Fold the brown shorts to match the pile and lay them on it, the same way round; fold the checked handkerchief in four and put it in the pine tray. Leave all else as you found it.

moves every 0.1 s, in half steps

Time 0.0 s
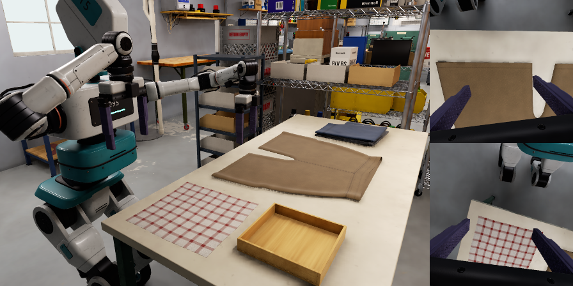C521 R437574458502600501547498588128e396542406 L527602537499600499546502589128e489554597

hold
L507484516500494496500e495484512
L521458539499484490500e486468531
L528440554497480486500
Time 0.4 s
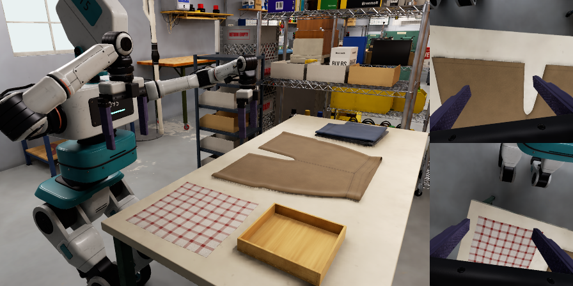C521 R437574458502600501547498588128e396542406 L530596542504600498539500592128e488551601

L530438558497478486500
L531440560499478486500
L531438560499476486500e480464530
L529436560499476486500e480466528
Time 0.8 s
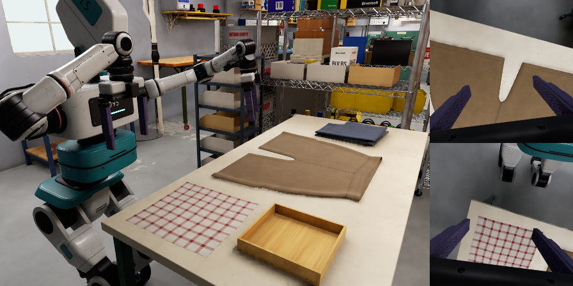C521 R437574458502600501547498588128e396542406 L537582555515599498523498597128e484545608

L529436560499478484500e482474525
L529436560499478484500e484476521
L527432560499478486500e481466515
L527432560499478486500e481468513
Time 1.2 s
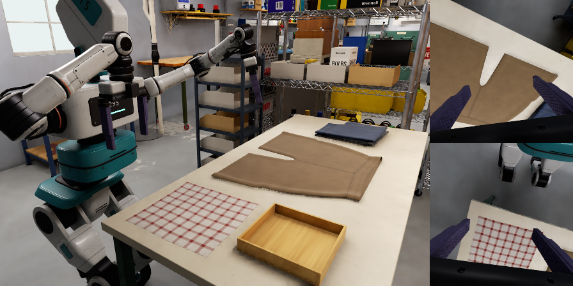C521 R437574458502600501547498588128e396542406 L542570566524597500508498600128e480539613

L529436560499478484500
L529438560501478484500
L529436560499476486500
L531432560499476486500
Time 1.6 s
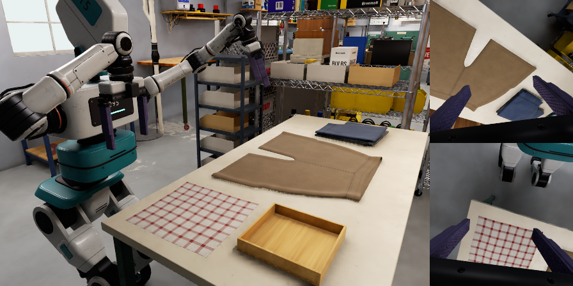C521 R437574458502600501547498588128e396542406 L550554581535593504488500599128e477534614

L531434560499478484500
L523452544501484488500
L511478519
hold
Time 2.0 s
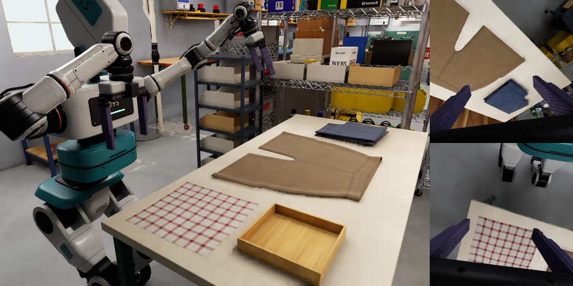C521 R437574458502600501547498588128e396542406 L554545589541591508479501598128e476530612

L500502500
hold
R500500500500500500472 L500500500500500500472
R500500498500506500500e492492499 L493504492496492498500
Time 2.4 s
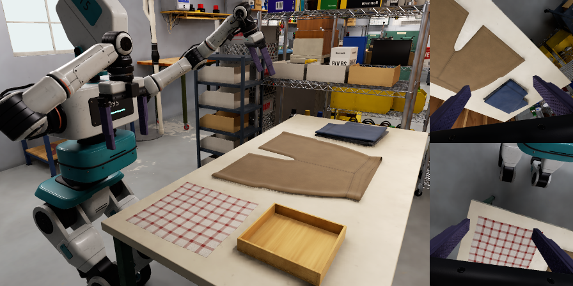C521 R437574458502600501548498588128e396542406 L554546588541591508479501598126e476530613

R502502494500518498500e480482496 L485508481488478495500
R503502492500524498500e474474496 L478510476484470495500
R503502492500526498500e474474496 L478510474482470495500
R503502492502526498500e474476498 L480510473482470495500
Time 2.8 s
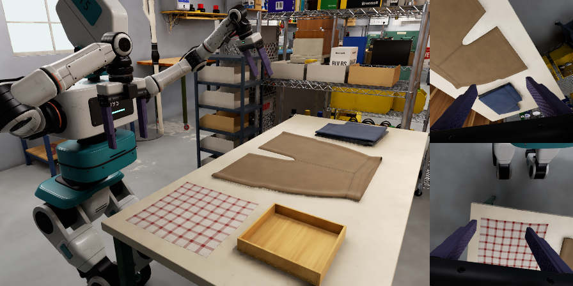C521 R437575456504600500563498578100e391537405 L549548583543590506459514590100e475532616

R502502494502526498500e472476498 L478510472484470495500e491498513
R501500492500526498500e474474500 L476510472484470495500e489494513
R501500490500524496500e474474502 L478510472482468495500
R503502492500524496500e478480502 L478512474482468495500
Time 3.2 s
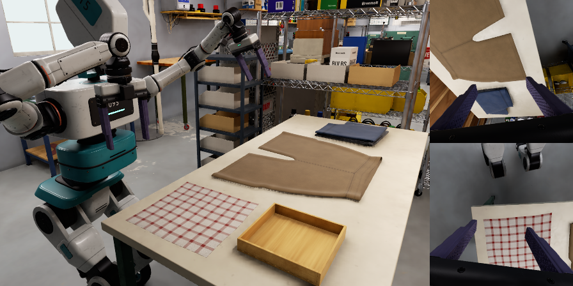C521 R437575455506600500577496564100e385531405 L545550577546589505439527575100e474532618

R505502492500526498500 L478510474482470495500
R503500490500526498500 L478508474482470495500
R503502490500526498500 L478510472484470495500
R503502492500526498500 L478512472484470495500
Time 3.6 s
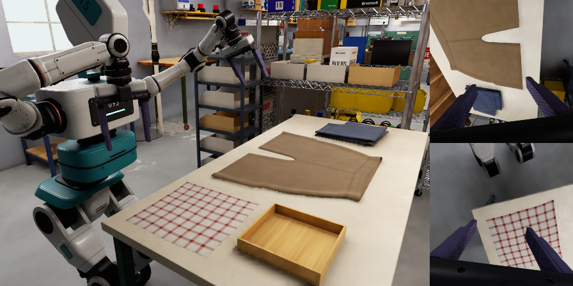C521 R438575452507600498588495548100e383530405 L540552571549587505426538555100e474533619

R503502492500524498500 L478512472482470495500
R503502492500524498500 L478512472482470495500e498496500
R503502492500526498500 L478510472484468495500e492488503
R503500490500526496500 L478510474484468495500e494488500
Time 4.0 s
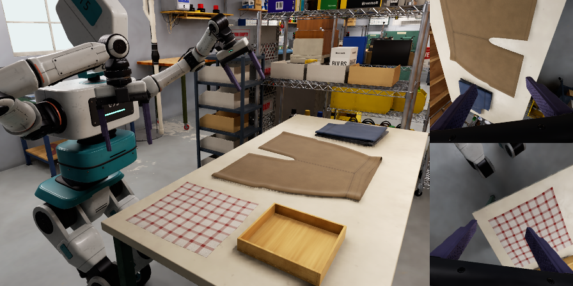C521 R438576451508600497595494530100e382530404 L536554565551586506417547531100e473533620

R503502490500526496500 L476510474482470495500
R503502490500526498500 L478510474482470495500
R503502492502524498500 L478510474482470495500
R501502492502524498500 L478510474484470495500
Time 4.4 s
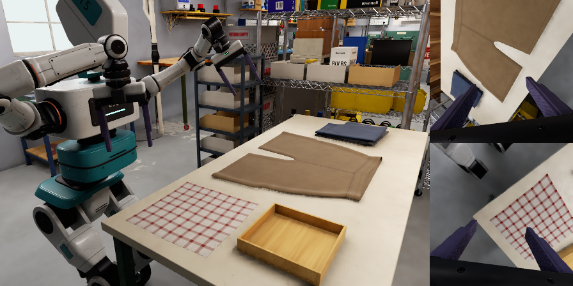C521 R439576449509600496599492513100e380530404 L532556560553585506415553508100e473532619

R501502490500526498500 L476508474484470495500e495482492
R503502492502528498500 L476508472482470495500e491478493
R504502494506528498500e488496499 L476510468478470496500
R502502496508530497500 L475512466476470496500
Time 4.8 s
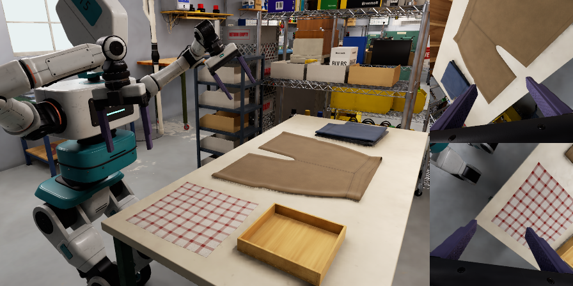C521 R439576447510599496599490489100e378529404 L526558553555583506420555477100e473529617

R502502496508530497500 L475512466476472496500
R502504496508530497500 L477510464476472496500
R504504496508530497500 L477510464476470498500
R502502496508530497500 L475512464476470498500
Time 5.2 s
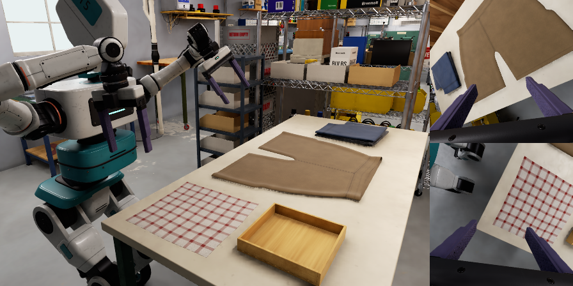C521 R439577446511599500593489466100e376530403 L521560545556583504429550450100e474528614

R502502496508530497500 L475512466476472496500
R504500496508530497500 L477512466476472496500
R504500496508530497500 L477512466476472496500
R504502496508530497500 L475512464476472496500
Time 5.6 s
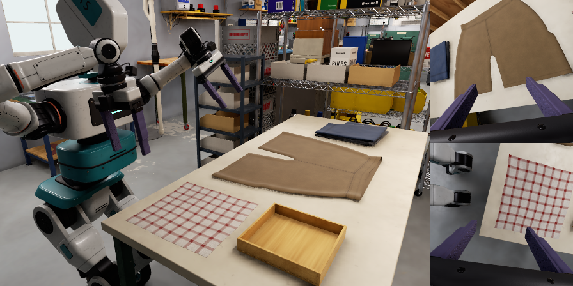C521 R440578445513599503583491445100e373531401 L516563538559581501444542428100e475527611

R504504496508530495500 L473510466476472496500
R504502494508530495500e482502497 L475510466476470498500e502484476
R504502494508530497500 L477510466478470498500
R504502496510530497500 L477510466478472496500
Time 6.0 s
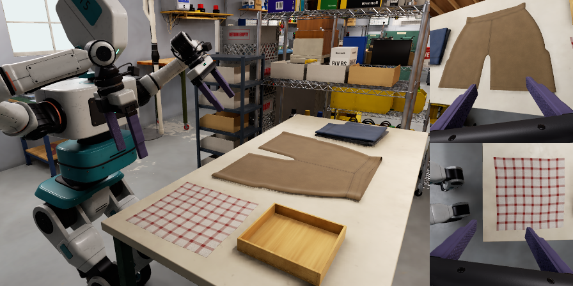C521 R440578445517598506568493427100e370532401 L511565530561579501464529411100e476524605

R504502496510530497500 L477512466476472496500
R502502496508530497500 L477510466476472496500
R504502494508530497500 L478510468476472496500
R504502494508530497500 L478510468476472496500
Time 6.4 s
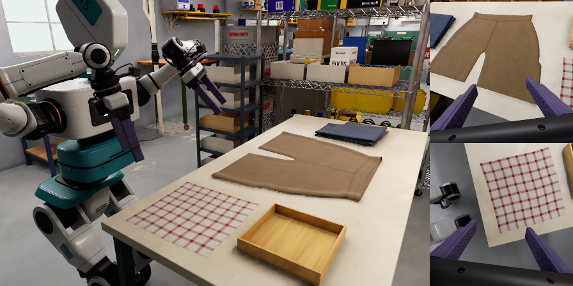C521 R441579444521598508549497413100e367534400 L506567523564577500485512402100e477521599

R504502494508530497500 L477510466476470498500
R504502496506522498500 L482506475482478497500
L491502489
R500500502500502500500
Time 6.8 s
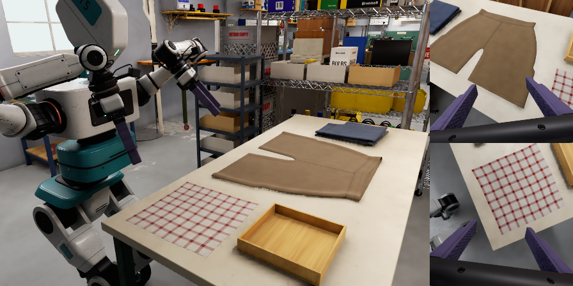C521 R441579443523597508537499407100e365535399 L502568519565576500497502400100e477520592

hold
hold
B500500502
B500500508
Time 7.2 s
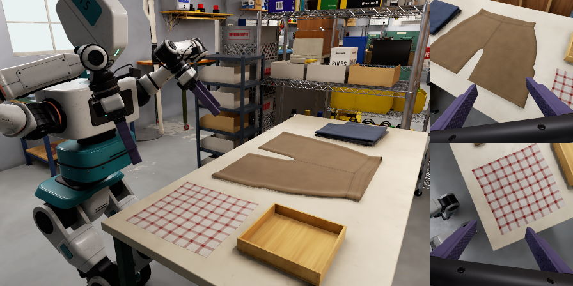C521 R441579444523597508537499407100e365535399 L502568520565576500497502400100e477520593

B500500515
B500500523
L500500502 B500500531
R502500500 B500500539
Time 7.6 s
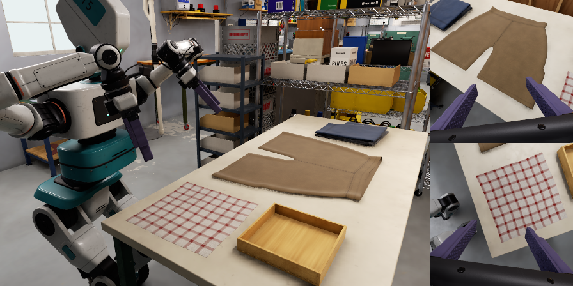C521 R448579449522597510545499411100e374535399 L503568530565576505505502400100e473520599

L500500502 B500500545
L500500502500498500500 B500500551
B500500557
R500500502 B500500563
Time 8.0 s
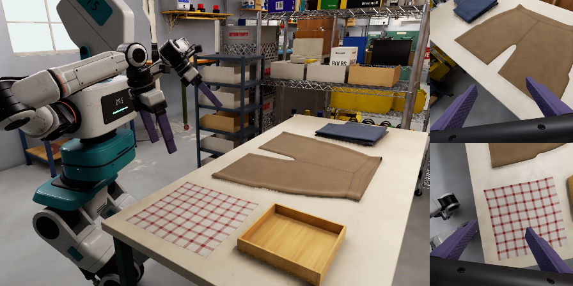C521 R461579462520597513559499419100e394535400 L501568551563576516522502403100e461520613

B500500568
L500500502 B500500572
B500500576
B500500579
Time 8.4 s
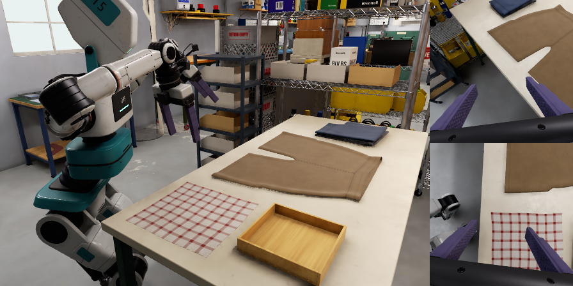C521 R474579483516597518575499434100e423534407 L494568579558576530543502410100e441520630

B500500580
B500500582
B500500583
B500500583
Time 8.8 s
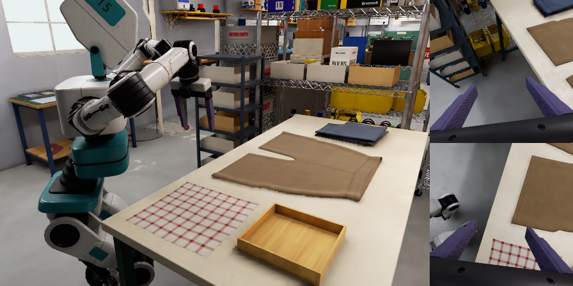C521 R483579509511597521589499455100e452534423 L478568606549576543564502423100e414520643

B500500582
B500500580
B500500578
B500500575
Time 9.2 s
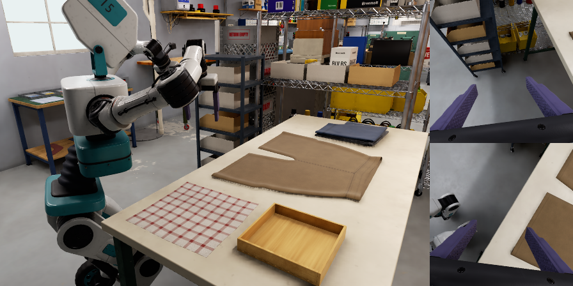C521 R485579535506597523597499478100e476534445 L457568629537576554581502441100e386520649

B500500571
B500500567
B500500562
B500500557
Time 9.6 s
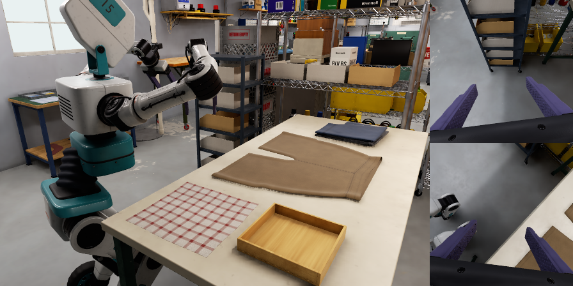C521 R482579557501597524600499497100e491534467 L436568643526576560591502458100e361520649

B500500551
L502500500 B500500544
B500500537
B500500530
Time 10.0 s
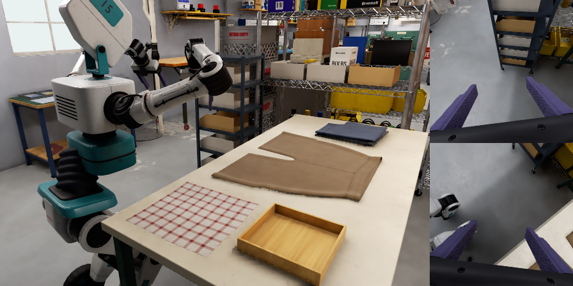C521 R478579570498597524599499510100e499534483 L421568650518576563596502471100e345520646

R502500498 L500500498 B500500523
B500500515
L502500498 B500500507
hold
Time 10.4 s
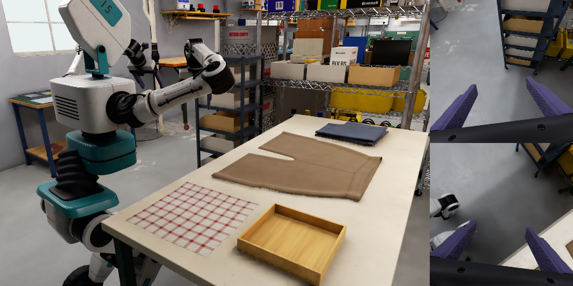C521 R476579574497597524599499514100e501535489 L417568651515576563597502474100e340520644

hold
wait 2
B501500500
B507500499
B518500497
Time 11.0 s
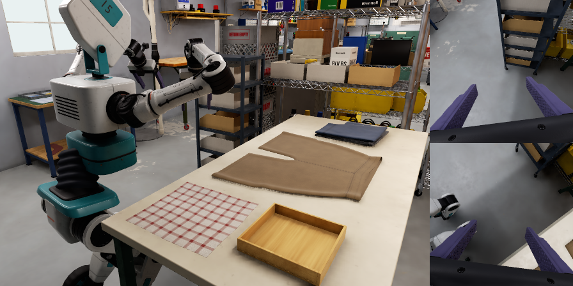C521 R477579574498597524599499514100e502535490 L417568652515576563597502474100e341520645

B530500494
B541500492
B549499491
B556499490
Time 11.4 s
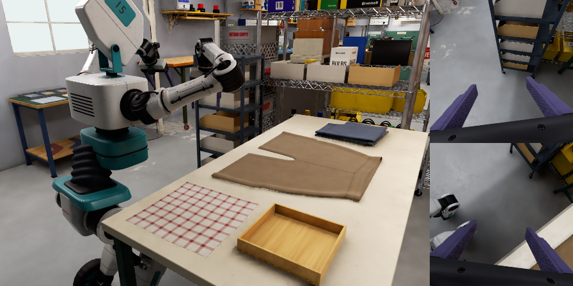C521 R489579584498597524599499512100e512535499 L431568663517576563596502472100e354520658

B561499489
B565500488
B566500488
B565499488
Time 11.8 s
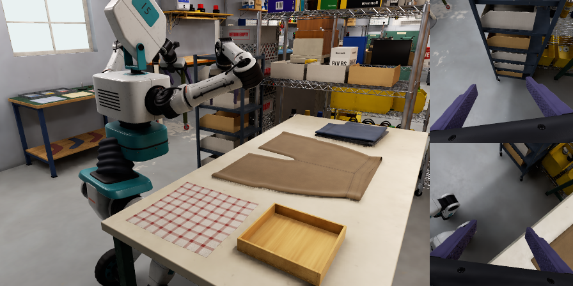C521 R509579602499597524600499508100e529535516 L454568682519576562595502469100e377520680

B562499489
B557499489
B550500490
B542500492
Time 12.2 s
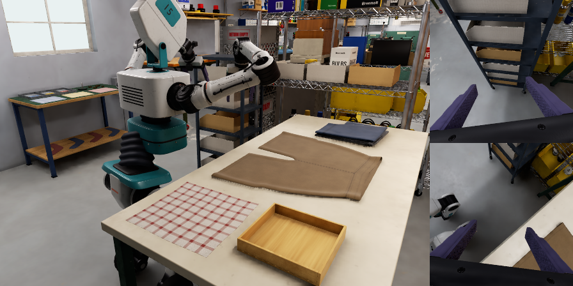C521 R526579615499597524600499505100e545535530 L474569697521576562594502466100e399520698

B532500494
B521500496
B510500498
hold
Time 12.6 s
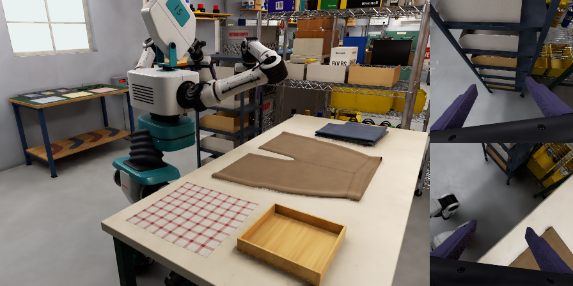C521 R536579622500597524600499504100e552535535 L485569705521576561593502464100e408520706

hold
hold
hold
hold
B500500499
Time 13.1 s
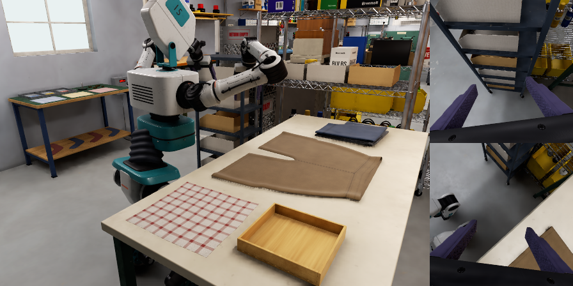C521 R536579622500597524600499504100e552535535 L485568705522576561593502464100e408520706

B500500496
B500500492
B501500488
B501500485
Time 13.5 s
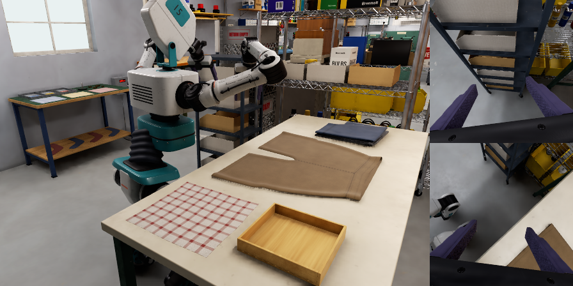C521 R536579619500597524600499501100e550535533 L487568704523576561593502462100e410520706

B501500481
B501500477
B501500473
L502500500 B501500470
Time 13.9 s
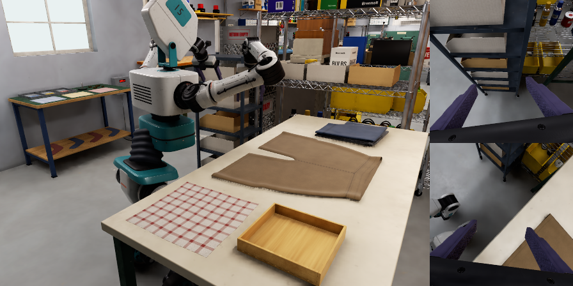C521 R539579613502597524600499495100e547535525 L495568700527576559590502456100e418520708

R500500498 B501500467
B501500463
L500500498 B502500459
B502500456
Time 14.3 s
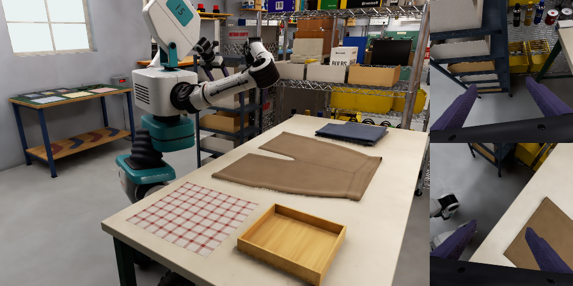C521 R541579601505597524599499483100e539535513 L507568693533576556584502446100e432520709

B502500453
B502500450
B502500447
B502500444
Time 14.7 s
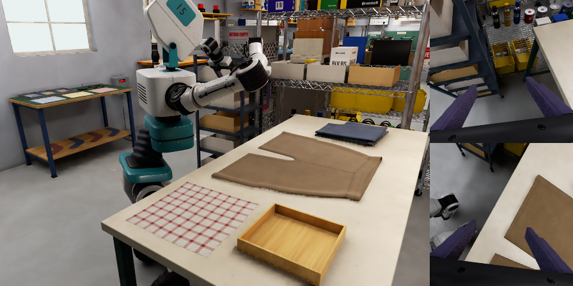C521 R542579585508597523595499469100e527535498 L523568680542576550575502434100e451519708

B502500441
B502500439
L502500500 B503499436
B503499433
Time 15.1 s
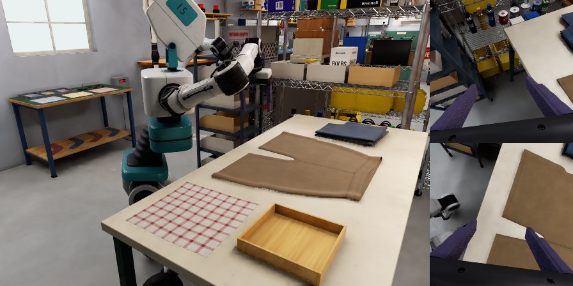C521 R540579565512597521588499452100e509535482 L539568662550576542562502421100e473519702

B503500431
R500500498 B503500429
L498500500 B503500426
B503500424
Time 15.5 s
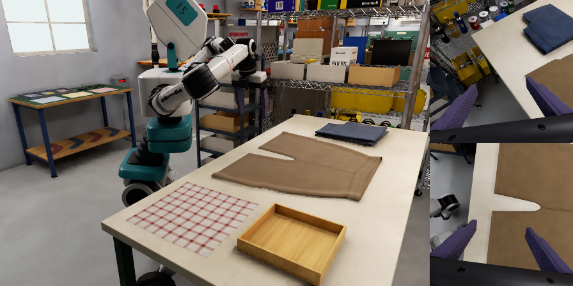C521 R533579542517597518575499434100e485535469 L553568638558576530543502410100e498519691

B503500423
B503500421
B503500419
B503499418
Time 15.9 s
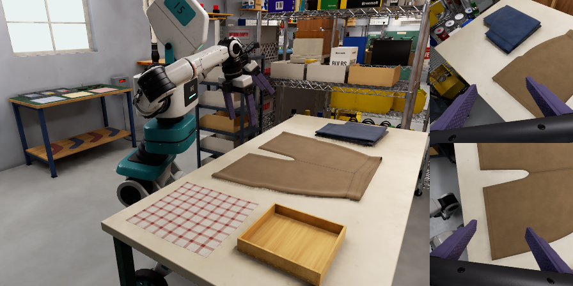C521 R520579520520597513557499418100e455535460 L562569608563576515520502402100e522519673

B503499417
B503500416
B503500415
L500500500 B504500414
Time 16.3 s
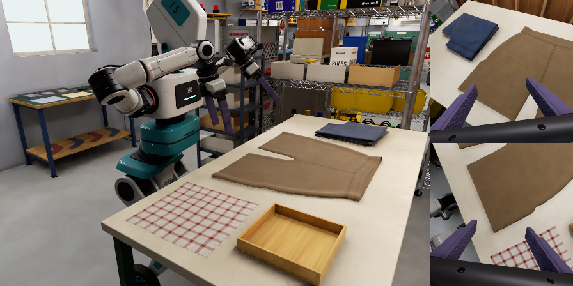C521 R503579503523597508537499407100e422535459 L564568579565576501498502400100e541519648

B504500413
B503500413
B503499413
B503499412
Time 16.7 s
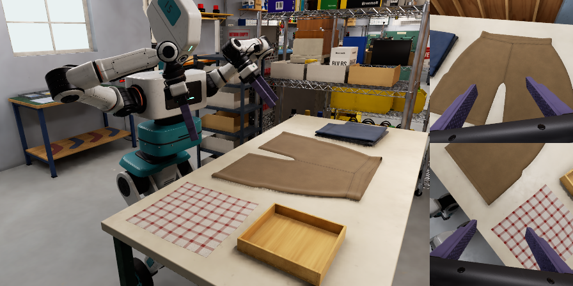C521 R475579487524597501508499400100e390535467 L556568541562576481469502405100e554519618

B504500412
B504500413
B503500413
B503500413
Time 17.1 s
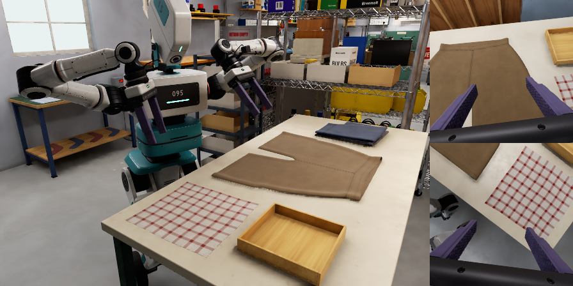C521 R448579479524597495482499402100e360535483 L541569511555576466445502417100e558519586

B503500414
B504500415
B504500416
B503499418
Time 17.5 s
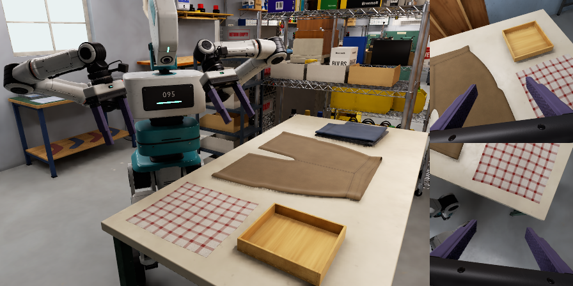C521 R420579480522597489457499410100e336535506 L518569486544576452425502434100e554519554

B503499419
B503500420
B503500421
B503500423
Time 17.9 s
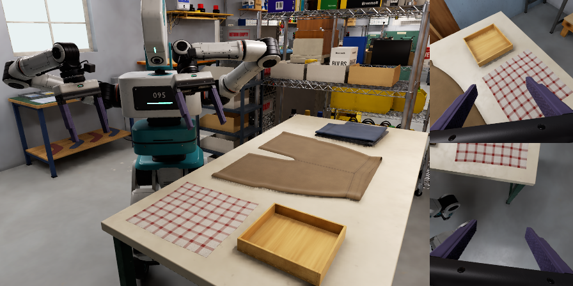C521 R395579487518597484436499423100e320535533 L491569469532576443411502454100e543519526

B503500425
B503500428
B503500430
B503500432
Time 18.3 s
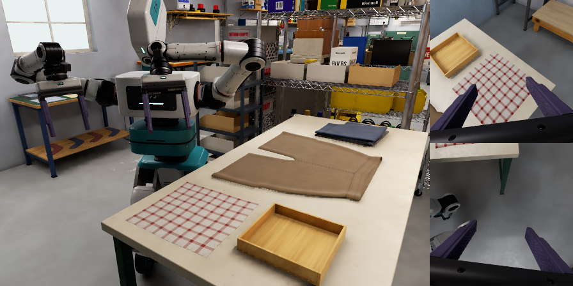C521 R374579498514597480421499439100e311535559 L464569460518576437403502475100e527519503

B502500434
B502499437
B502499439
B503500442
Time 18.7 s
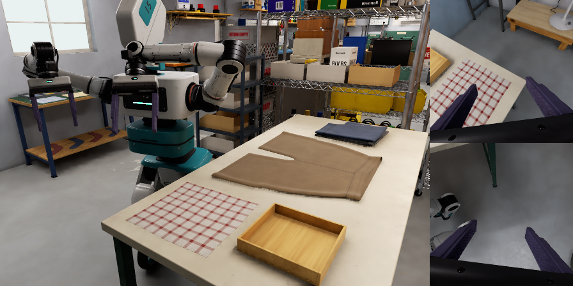C521 R360579510511597478411499454100e308535584 L442568457507576435400502492100e509519487

L502500500 B502500445
R502500500 B502500448
B502500451
B502500455
